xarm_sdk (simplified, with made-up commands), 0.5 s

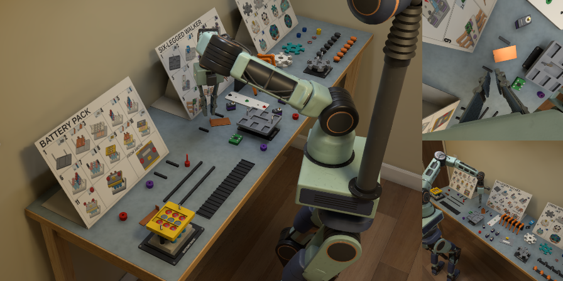R 469 -249 89, -1 1 -100, -87 -50 0, 16. Base. Camera 46 1272 1173, 21 -76 -61, -96 -27 1
arm.set_servo_cartesian([469.2, -248.9, 88.8, 179.8, 0.5, -60.2])
arm.set_gripper_position(97)
base.move(0.0, 0.0, 0.0)

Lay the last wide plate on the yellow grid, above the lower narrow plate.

arm.set_servo_cartesian([471.7, -278.8, 75.9, 180.0, 0.0, -62.7])
base.move(-0.2, -0.1, 0.0)
